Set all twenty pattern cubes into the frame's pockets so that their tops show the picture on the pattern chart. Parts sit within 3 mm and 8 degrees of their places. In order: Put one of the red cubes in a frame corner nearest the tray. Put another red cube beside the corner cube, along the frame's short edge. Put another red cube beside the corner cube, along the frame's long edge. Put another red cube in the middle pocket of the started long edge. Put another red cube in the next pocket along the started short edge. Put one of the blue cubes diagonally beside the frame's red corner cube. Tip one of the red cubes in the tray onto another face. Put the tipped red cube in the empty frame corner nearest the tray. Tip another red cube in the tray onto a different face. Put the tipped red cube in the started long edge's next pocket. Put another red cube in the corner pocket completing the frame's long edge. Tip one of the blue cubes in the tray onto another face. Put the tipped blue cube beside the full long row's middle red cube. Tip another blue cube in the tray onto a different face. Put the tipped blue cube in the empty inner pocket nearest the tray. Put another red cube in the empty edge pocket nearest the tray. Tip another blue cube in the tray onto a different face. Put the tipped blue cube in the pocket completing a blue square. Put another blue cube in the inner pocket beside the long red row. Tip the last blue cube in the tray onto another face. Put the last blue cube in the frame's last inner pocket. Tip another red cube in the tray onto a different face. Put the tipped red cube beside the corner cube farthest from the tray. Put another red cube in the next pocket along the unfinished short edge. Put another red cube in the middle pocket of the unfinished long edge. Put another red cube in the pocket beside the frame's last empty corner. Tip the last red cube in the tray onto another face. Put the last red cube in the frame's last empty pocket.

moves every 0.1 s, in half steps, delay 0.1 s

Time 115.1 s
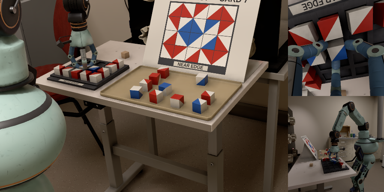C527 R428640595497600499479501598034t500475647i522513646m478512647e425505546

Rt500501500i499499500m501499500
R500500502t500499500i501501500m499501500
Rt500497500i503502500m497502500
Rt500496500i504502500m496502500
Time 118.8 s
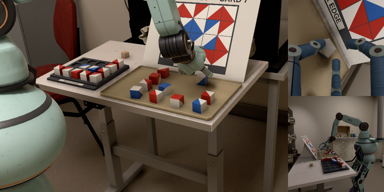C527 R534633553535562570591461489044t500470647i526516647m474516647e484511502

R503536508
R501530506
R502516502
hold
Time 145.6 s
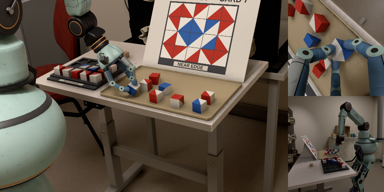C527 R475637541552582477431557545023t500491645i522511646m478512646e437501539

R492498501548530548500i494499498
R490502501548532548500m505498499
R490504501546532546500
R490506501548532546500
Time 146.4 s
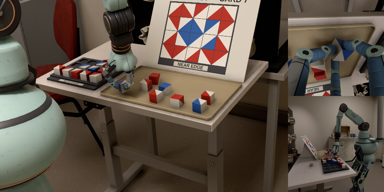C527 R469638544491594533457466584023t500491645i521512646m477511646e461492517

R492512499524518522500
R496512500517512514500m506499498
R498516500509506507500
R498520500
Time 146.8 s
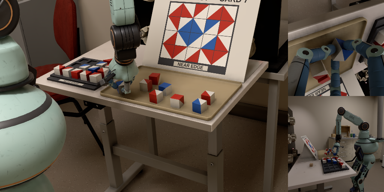C527 R467641544484585550473448581023t500491645i521512646m477511646e470499513

R500512500
hold
hold
hold
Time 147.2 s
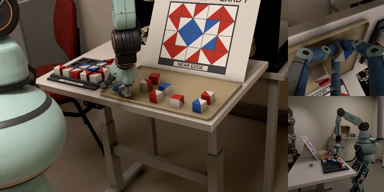C527 R467643544483585550473447580023t500491645i522512646m478512646e472502513

R500502500t500498500i501501500m499501500
hold
Ri502501500m499501500
Rm498501500
Ri502501500
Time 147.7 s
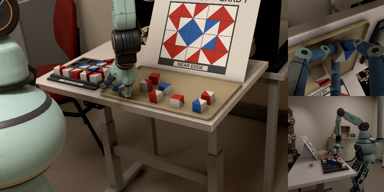C527 R467643544483585550473447581028t500489645i524513646m475513646e472503513

hold
Rt500499501i502501500m498502500
Rt500498501i502501500
Rt500498501i502502500m498502500
Ri502502500m498502500
Rt500499501i502502500m498502500
Ri502501500
R500496500t500488501i498499500m503499500
R500482498t500483500i499499500m502499500
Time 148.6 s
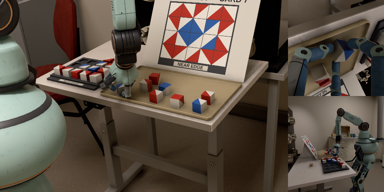C527 R467643544483585550473447581036t500487646i528516646m471516647e472503513

R500464496
R501450494
R502446496
R500464500494504497500
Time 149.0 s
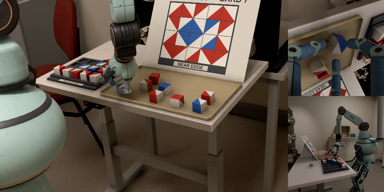C527 R467636543483585550473447581045t500470647i527515646m473516646e469496511

R498488504488510495500
R495502508483516490500
R495502508477522488500
R493502509473528488500
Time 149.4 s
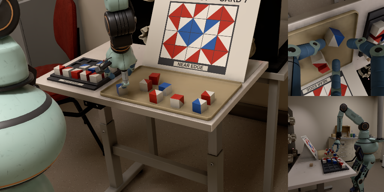C527 R467632544490589545477454586045t500470647i527515646m473516646e463489511

R493504511471534489500
R495506512468538493500
R495506512472536498500
R495504510480530500500
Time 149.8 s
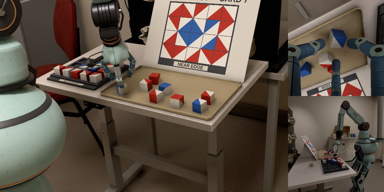C527 R467633545506597525497475597045t500470647i527515646m473516646e452486518

R497502506488524501500
R502502502490520501500
R500502504492518503500
R497502506492518505500
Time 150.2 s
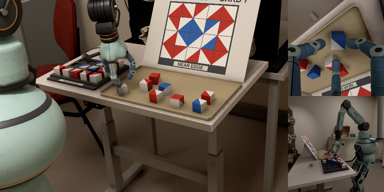C527 R466634546508599512516487598045t500470647i527515646m473516646e448487522

R499502506491524507500
R499504506489532511500
R499506506491532511500
R500506504493524509500
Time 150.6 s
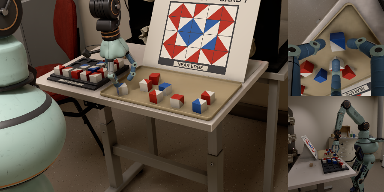C527 R466634547505600503535495594045t500470647i527515646m473516646e448488524

R500502502497514506500
hold
hold
R500504500
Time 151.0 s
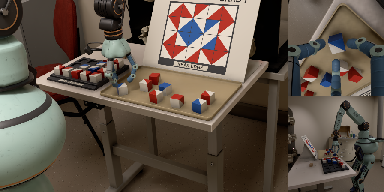C527 R465635548500600500546500589045t500470647i527515646m473516646e449490524

R500514500500498500500
R502526498
R502528500500498500500
R502522500
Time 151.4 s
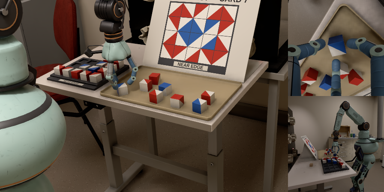C527 R466638547500600500545500589045t500470647i527515646m473516646e450492526

R500512500
hold
hold
Rt500505500i496498500m504497500
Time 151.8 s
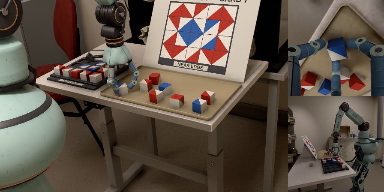C527 R466641547500600500545500589045t500470647i527515646m473516646e451494527

hold
Rt500505500i496498500m504497500
Rt500505500i496498500m504498500
Rt500501500i496498500m501500500
Rt500503499i496498499m504498499
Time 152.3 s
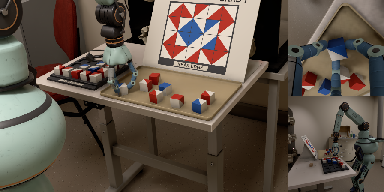C527 R466641547500600500545500589036t500475647i523514647m477513647e451494527

R500498500t500504498i495497497m506496497
R500482500
R500466502
R493460515500494500500m505497498
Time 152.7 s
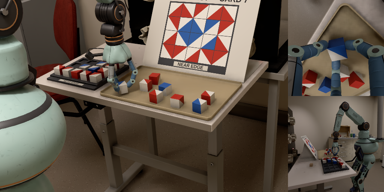C527 R466638547500600500545500589035t500475646i522513646m478513646e451493526

R481462532500486500500
R469466555498478500500
R459470575498472500500
R450472590500466502500
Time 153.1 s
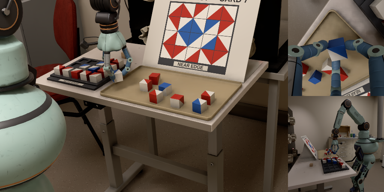C527 R461631556500600500533500594035t500475646i522513646m478513646e445488525

R445476598500464502500
R445484602500466500500
R444490605502466500500
R443498603502466500500
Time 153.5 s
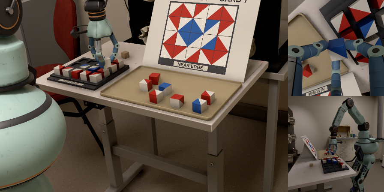C527 R449626578500600499508501600035t500475646i522513646m478513646e435489531

R445504600502468500500
R450510590500474500500
R459516575500478502500
R473520552502484502500
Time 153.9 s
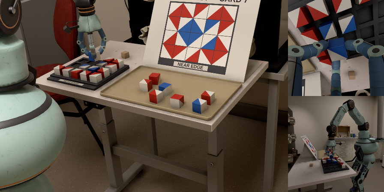C527 R438627598501600499486501599035t500475646i522513646m478513646e428498541

R483520533502492500500
R491514515502496500500
Ri496497499
hold
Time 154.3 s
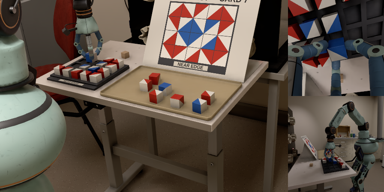C527 R434631604500600500480500598035t500475646i522513646m478513646e426505545

hold
R500516500502498498500
R500530500
R500532500
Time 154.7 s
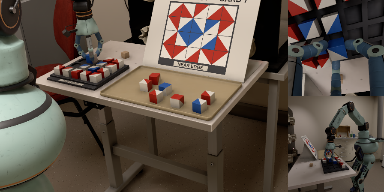C527 R434633604501600500479500598035t500475646i523513646m478513646e426505545

R500522498
R500516498
R500514500
R500512502
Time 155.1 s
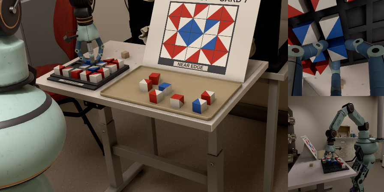C527 R434638604501600501479499598035t500475646i523513646m478513646e426509547

R500510500
R500506500
hold
hold
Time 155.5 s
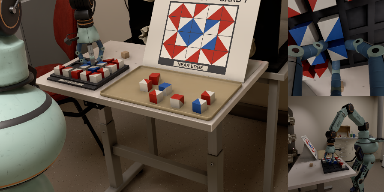C527 R434640604501600501479499598035t500475646i523513646m478513646e426510548

Rm504496498
Rt500503499i497498499m503497499
Rt500501500i499499500m501499500
R500500502t500499500i501501500m499501500
Rt500497500i503502500m497502500
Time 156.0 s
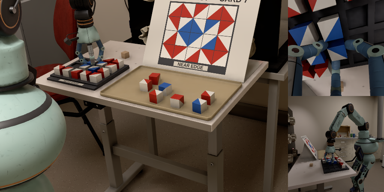C527 R434640604501600501479499598036t500474647i523513646m477513647e426510548

R500500502t500496500i503502500
Ri502501500
hold
Rm499501500
R500496500
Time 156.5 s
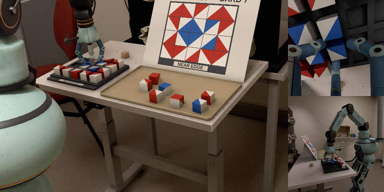C527 R434640605501600501479499598043t500470647i526515646m475514646e426511548

R500476500
R500458498
R511462485500510500500t500499500
R527478472500524500500
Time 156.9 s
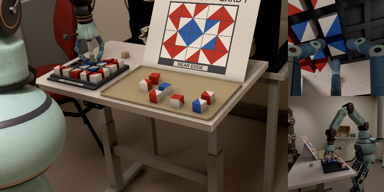C527 R434635604501600501479499598043t500470647i526515646m474515647e426507546

R546486454500544500500
R562490437500560500500
R575490422500572502500
R582492415500580502500
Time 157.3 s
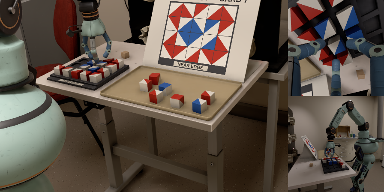C527 R444631595501600501509499600044t500469647i526515646m474515647e431500541

R584494413498584500500
R584496413498584500500
R586496413500586500500
R586498413500586500500
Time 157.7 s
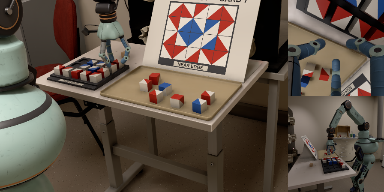C527 R462629576500600501566499576044t500469647i526515646m474515647e442494532

R586498413500588500500
R582500413498588502500
R584502413498586500500
R584504413500586500500
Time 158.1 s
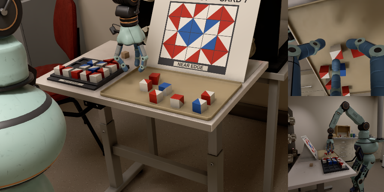C527 R480629557500600501598500518044t500469647i526515646m474515647e453491523

R584504413500588500500
R584504413498590500500
R586506413498588500500
R584508413500586498500
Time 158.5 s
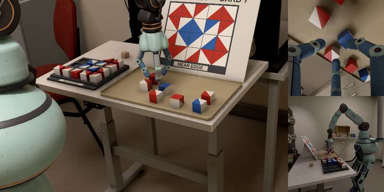C527 R499630538499600501588501453044t500469647i526515646m474515647e464491513

R584508413500588498500
R584510415498586500500
R573512424498574500500
R560512437498560500500
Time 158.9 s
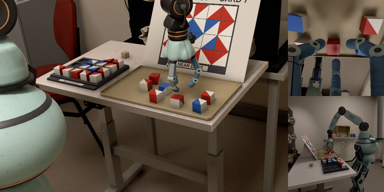C527 R517632520499600501541501409044t500469647i526515646m474515647e474495502

R542512456498542500500
R529512470500528498500
R513508487500514498500
hold
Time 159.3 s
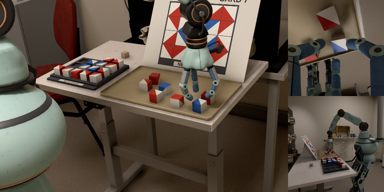C527 R527635509499600500507501400044t500469647i526515646m474515647e480499496

hold
hold
R498514500
R496528500
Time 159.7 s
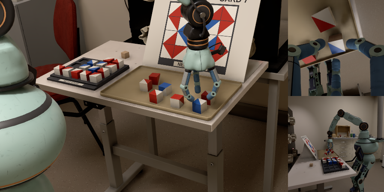C527 R528635509500600500505500400044t500469647i526515646m474515647e481500496

R498530502
R500522502
R500512500
hold
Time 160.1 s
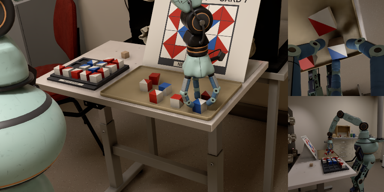C527 R527641509500600500506500400044t500469647i526515646m474515647e483504497

hold
Rt500506500i496498500m504497500
hold
Rt500506500i496498500m504498500
Rt500506500i496498500m504498500
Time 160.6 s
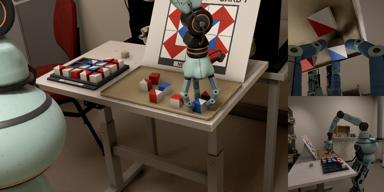C527 R527641509500600500506500400038t500474647i524514647m476513647e483504497

Rt500503499i497498499m503498499
Rt500504497i494496497m506496497
hold
R500488500
R500472500t500505499i495497498m505497498
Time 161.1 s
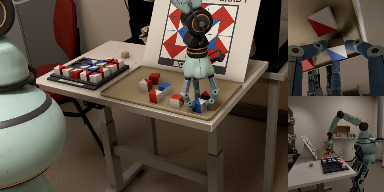C527 R527641509500600500506500400034t500475646i522513646m478513646e483504497

R498456500
R496450502
R485458513500488500500
R470472525500474500500
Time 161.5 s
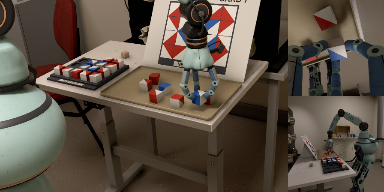C527 R527633509500600500506500400034t500475647i522513646m478513646e479498496

R448480546498456500500
R428482562498440500500
R413484575500426502500
R405488580500418502500
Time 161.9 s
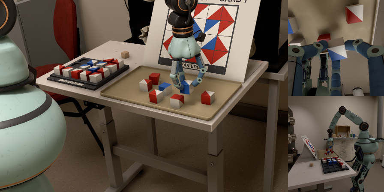C527 R516627518501600500536499407034t500475647i522513646m478513646e472491501

R402490584500414500500
R402490588500410502500
R407492592500410502500
R411496597500410502500
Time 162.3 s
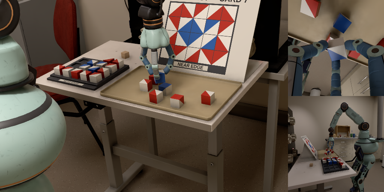C527 R495625536501600499585499447034t500475647i522513646m478513646e460486511

R407496594502410502500
R404498590502410502500
R398500585500412500500
R397502579500412500500
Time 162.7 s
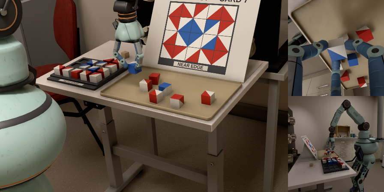C527 R475624556500600500599500513034t500475647i522513646m478513646e448486521

R393502575500410502500
R395504573500414502500
R399506577502416502500
R402508582502416502500
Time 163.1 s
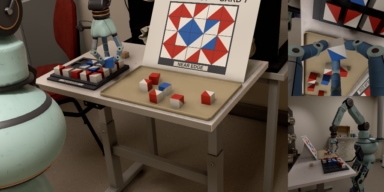C527 R452624573501600499570500572034t500475647i522513646m478513646e436488530

R400510585500414502500
R402512584500418502500
R413514575500428500500
R428516560502442500500
